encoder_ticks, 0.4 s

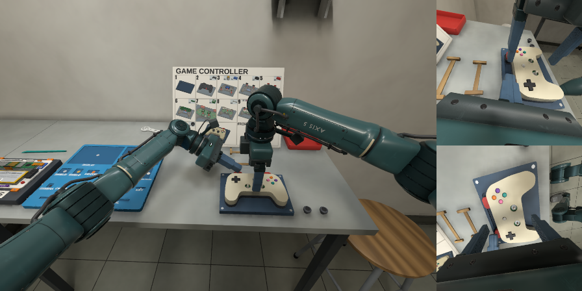R joints 81 25 -76 85 -99 99 -29, 508 -100 75, 1 0 -100, -100 4 -1, 90. L joints 63 6 -52 44 107 -78 -81, 562 -58 47, -20 -85 -49, -97 24 -1, 0. Torso joints 253. Base. Head 0 36. Camera 116 0 448, 81 0 -58, 0 -100 0
2971,2332,1179,3019,919,3175,1716,90,2766,2117,1462,2550,3260,1155,1121,0,253,0,0,2048,2048,2452

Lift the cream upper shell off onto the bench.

2948,2330,1166,3007,904,3153,1708,86,2765,2115,1457,2545,3254,1156,1120,0,253,0,0,2048,2048,2452
